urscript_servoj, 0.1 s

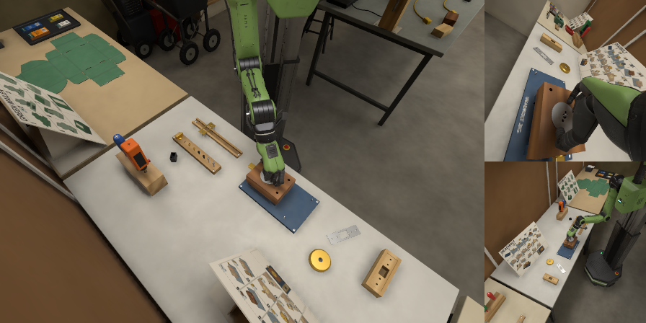R joints 4 -5 103 -68 -18, 508 -119 87, 4 -10 -99, 97 26 2, 35, tips 15 12 114, 15 81 115, 6 44 74, -10 40 66. Torso joints 872. Base. Camera 901 -270 806, -54 8 -84, 13 99 1
servoj([0.0651, -0.0926, 1.7899, -1.1896, -0.3214])
rq_move(161)
set_thumb([0.015, 0.012, 0.114])
set_index([0.015, 0.081, 0.115])
set_middle([0.006, 0.044, 0.074])
set_ring([-0.010, 0.040, 0.066])
set_torso([0.872])
set_base([0.000, 0.000, 0.0000])

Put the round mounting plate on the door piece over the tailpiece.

servoj([0.0712, -0.0857, 1.7886, -1.2042, -0.2255])
rq_move(176)
set_thumb([0.016, 0.018, 0.113])
set_index([0.016, 0.076, 0.114])
set_middle([0.006, 0.044, 0.072])
set_ring([-0.010, 0.040, 0.064])
set_base([0.000, 0.000, 0.0001])
